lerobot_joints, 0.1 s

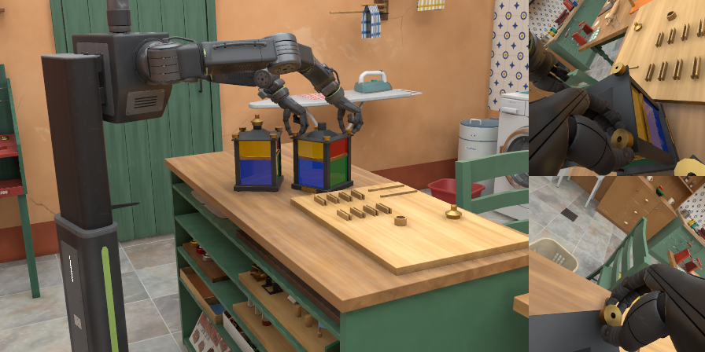R joints 95 28 -118 60 69 -56 78, 702 -271 193, -1 1 -100, 85 -53 -2, 18, tips 11 23 104, 20 54 105, 6 54 104, -8 33 50, -18 33 45. L joints 79 -1 -89 64 74 -50 9, 559 -164 193, -1 2 -100, -52 85 2, 18, tips 13 -25 104, 20 -56 105, 5 -55 105, -8 -33 50, -18 -34 46. Torso joints 856. Base. Camera -747 -1565 572, 62 74 -26, 76 -65 -3
{"right_j1.pos": 94.6, "right_j2.pos": 28.4, "right_j3.pos": -118.2, "right_j4.pos": 60.0, "right_j5.pos": 69.4, "right_j6.pos": -55.9, "right_j7.pos": 77.6, "right_grip.pos": 22, "right_thumb_x.pos": 11.2, "right_thumb_y.pos": 23.5, "right_thumb_z.pos": 104.2, "right_index_x.pos": 20.1, "right_index_y.pos": 54.4, "right_index_z.pos": 105.1, "right_middle_x.pos": 5.6, "right_middle_y.pos": 53.6, "right_middle_z.pos": 104.5, "right_ring_x.pos": -7.9, "right_ring_y.pos": 33.4, "right_ring_z.pos": 50.2, "right_little_x.pos": -17.8, "right_little_y.pos": 33.0, "right_little_z.pos": 45.1, "left_j1.pos": 79.1, "left_j2.pos": -1.0, "left_j3.pos": -89.3, "left_j4.pos": 64.3, "left_j5.pos": 74.1, "left_j6.pos": -50.4, "left_j7.pos": 9.0, "left_grip.pos": 22, "left_thumb_x.pos": 12.6, "left_thumb_y.pos": -24.6, "left_thumb_z.pos": 104.0, "left_index_x.pos": 19.5, "left_index_y.pos": -55.6, "left_index_z.pos": 105.2, "left_middle_x.pos": 5.4, "left_middle_y.pos": -54.6, "left_middle_z.pos": 105.4, "left_ring_x.pos": -8.1, "left_ring_y.pos": -33.5, "left_ring_z.pos": 50.5, "left_little_x.pos": -17.9, "left_little_y.pos": -34.0, "left_little_z.pos": 45.6, "t1.pos": 856.4, "forward.pos": 0.0, "left.pos": 0.0, "turn_left.pos": 0.0}

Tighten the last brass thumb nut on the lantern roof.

{"right_j1.pos": 91.0, "right_j2.pos": 14.1, "right_j3.pos": -119.5, "right_j4.pos": 38.3, "right_j5.pos": 75.6, "right_j6.pos": -74.1, "right_j7.pos": 97.2, "right_grip.pos": 24, "right_thumb_x.pos": 11.2, "right_thumb_y.pos": 22.5, "right_thumb_z.pos": 104.2, "right_index_x.pos": 19.1, "right_index_y.pos": 56.4, "right_index_z.pos": 105.1, "right_middle_x.pos": 5.6, "right_middle_y.pos": 55.6, "right_middle_z.pos": 104.5, "right_ring_x.pos": -7.9, "right_ring_y.pos": 33.4, "right_ring_z.pos": 51.6, "right_little_x.pos": -17.7, "right_little_y.pos": 33.0, "right_little_z.pos": 46.5, "left_j1.pos": 76.1, "left_j2.pos": -9.0, "left_j3.pos": -78.4, "left_j4.pos": 41.3, "left_j5.pos": 97.8, "left_j6.pos": -62.4, "left_j7.pos": -49.8, "left_grip.pos": 22, "left_thumb_x.pos": 13.6, "left_thumb_y.pos": -23.6, "left_thumb_z.pos": 104.0, "left_index_x.pos": 19.5, "left_index_y.pos": -55.6, "left_index_z.pos": 104.2, "left_middle_x.pos": 5.5, "left_middle_y.pos": -54.6, "left_middle_z.pos": 104.4, "left_ring_x.pos": -8.1, "left_ring_y.pos": -33.5, "left_ring_z.pos": 51.9, "left_little_x.pos": -17.8, "left_little_y.pos": -33.9, "left_little_z.pos": 47.0, "t1.pos": 855.0, "forward.pos": -0.1, "left.pos": -0.1, "turn_left.pos": 0.0}
